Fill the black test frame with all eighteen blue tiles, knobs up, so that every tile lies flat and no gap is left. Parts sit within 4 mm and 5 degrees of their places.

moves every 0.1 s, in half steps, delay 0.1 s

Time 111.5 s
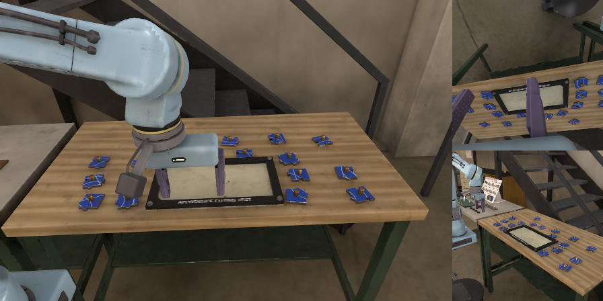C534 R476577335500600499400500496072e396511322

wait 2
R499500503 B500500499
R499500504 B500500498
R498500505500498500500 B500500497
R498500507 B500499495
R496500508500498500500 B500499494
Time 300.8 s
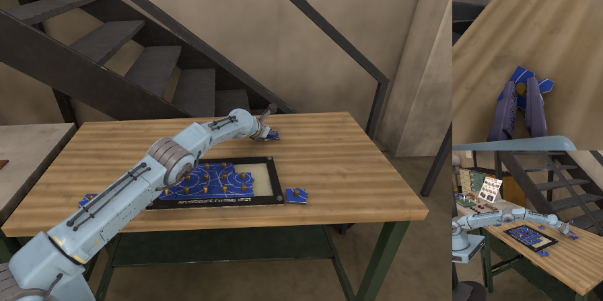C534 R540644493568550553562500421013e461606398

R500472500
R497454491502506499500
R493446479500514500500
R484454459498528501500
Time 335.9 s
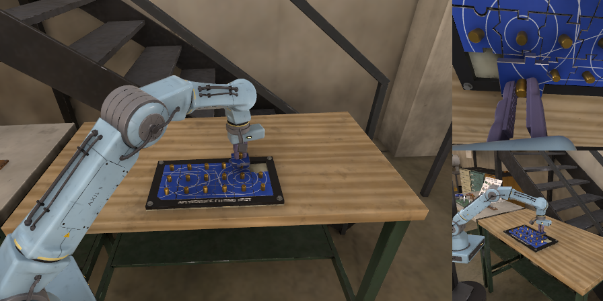C534 R508632437500600500405500467013e456565376

R549516513
R523530507
R508530504
R503526501
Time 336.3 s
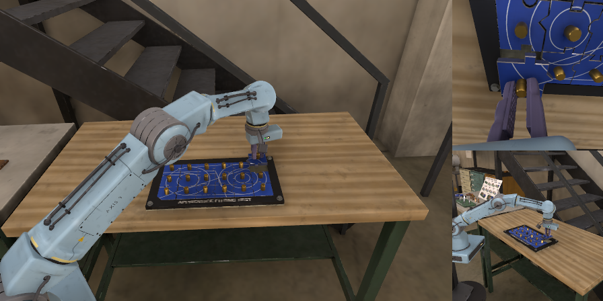C534 R519636440501600500406500467013e463578381

R500514500
hold
hold
hold
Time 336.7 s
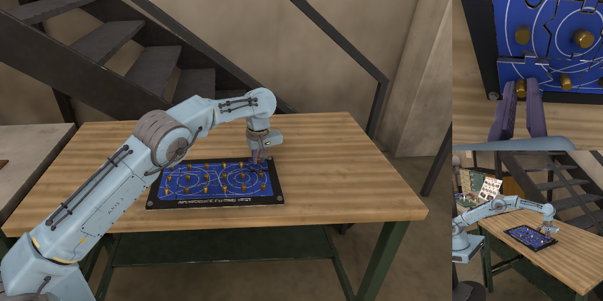C534 R519640440501600500406501467013e464579381

hold
R500500500500502500500
R502502499
R502504499
R502506499
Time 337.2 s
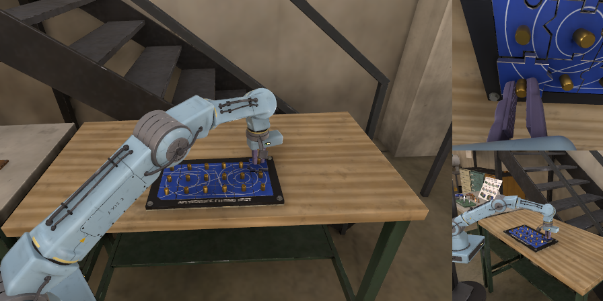C534 R520641440501600500405501468013e464579381

R500510500
R498510501
R498510501
R500510500
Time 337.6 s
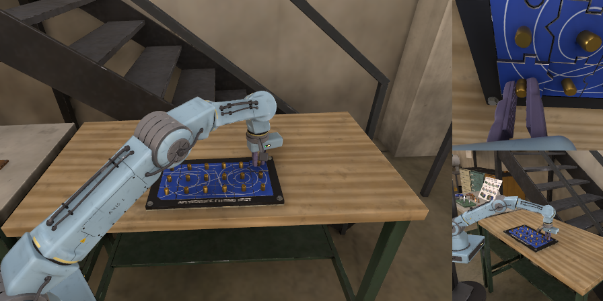C534 R520643440501600500405501468013e464580381

R500506500
hold
hold
R500502500500500500514
R500502500500500500508
